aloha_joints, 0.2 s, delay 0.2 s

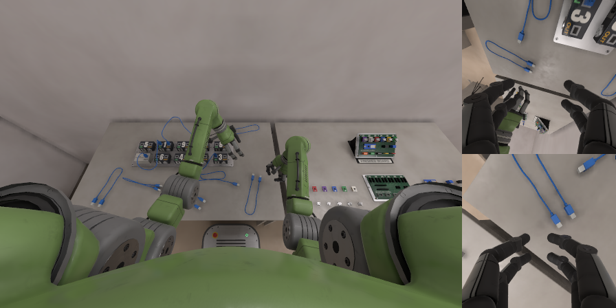R joints 11 -34 72 56 49 -123 -9, 405 -231 92, -7 12 -99, 74 67 3, 27, tips 19 -22 146, 18 22 146, -18 21 146, -18 -21 147. L joints -14 4 45 60 84 -139 -93, 496 -30 203, -15 -47 -87, 97 12 -23, 80, tips 18 48 147, 18 -48 147, -18 -47 147, -18 48 147. Torso joints 819. Base. Head 0 60. Camera 99 -1 848, 49 0 -87, 0 -100 0
[-0.237, 0.071, 0.793, 1.044, 1.474, -2.423, -1.618, 0.63, 0.018, 0.048, 0.147, 0.018, -0.048, 0.147, -0.018, -0.047, 0.147, -0.018, 0.048, 0.147, 0.184, -0.589, 1.257, 0.978, 0.852, -2.148, -0.161, 0.22, 0.019, -0.022, 0.146, 0.018, 0.022, 0.146, -0.018, 0.021, 0.146, -0.018, -0.021, 0.147, 0.819, 0.000, 0.000, 0.000, -0.001, 1.052]

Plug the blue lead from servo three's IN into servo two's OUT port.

[0.023, -0.086, 1.033, 0.828, 1.801, -2.697, -1.403, 0.50, 0.018, 0.037, 0.147, 0.018, -0.038, 0.147, -0.018, -0.038, 0.147, -0.018, 0.038, 0.147, 0.007, -0.692, 1.314, 0.996, 0.770, -2.046, 0.253, 0.21, 0.019, -0.022, 0.147, 0.018, 0.022, 0.147, -0.018, 0.021, 0.147, -0.018, -0.022, 0.147, 0.819, 0.000, 0.000, 0.000, -0.003, 1.053]
